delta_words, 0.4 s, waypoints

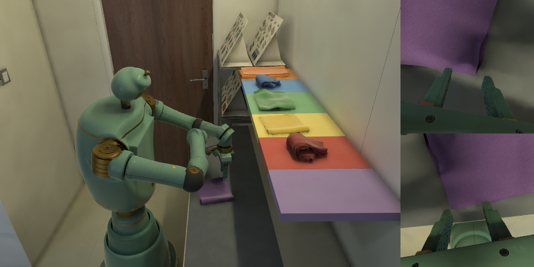R -31 860 1124, 2 100 -4, 11 -4 -99, 46. L 87 861 1153, -1 100 -5, -11 5 99, 46. Base. Camera 1767, -2 49 87, 100 3 0

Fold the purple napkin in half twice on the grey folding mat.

R left 2 down 1 away 10 tipaway 0 L down 2 near 2 tipaway 0 B500501500
